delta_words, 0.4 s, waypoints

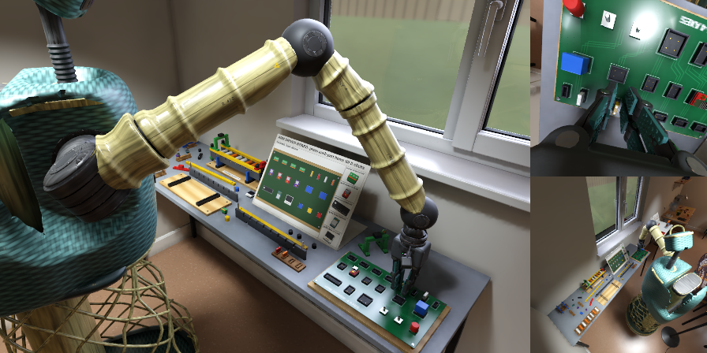R 374 728 737, -1 100 -1, -70 1 71, 17. Base. Camera 1515, 0 47 88, 100 1 0

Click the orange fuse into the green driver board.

R left 9 up 43 away 3 B500500500
